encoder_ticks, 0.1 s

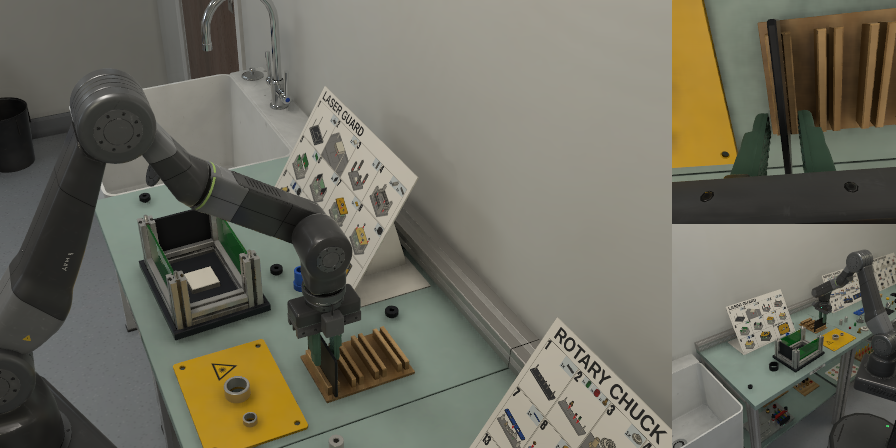R joints 25 40 85 0 55 -92, 492 -272 950, 0 0 -100, 92 -38 0, 22. Torso joints 477. Base. Camera -224 -1004 1923, 59 58 -57, 69 -72 -1
2330,2502,3012,2046,2679,1000,22,477,0,0,2048

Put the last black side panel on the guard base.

2330,2503,3009,2047,2682,1000,0,477,0,0,2048
